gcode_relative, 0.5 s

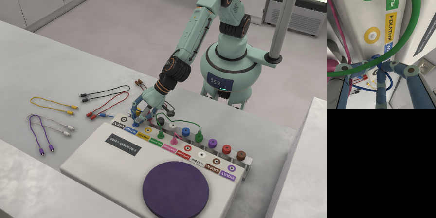R 680 -113 146, 51 -39 -76, 60 -47 65, 11, tips 0 -20 146, 9 5 144, -9 4 144. Base. Camera 1360 392 1027, -62 -35 -70, -50 86 1

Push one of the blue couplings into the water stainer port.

G91 G1 X-0.6 Y-0.1 Z11.1 A0.0 B0.0 C0.0 S0.0
M100 (index) 0.5 1.4 0.7
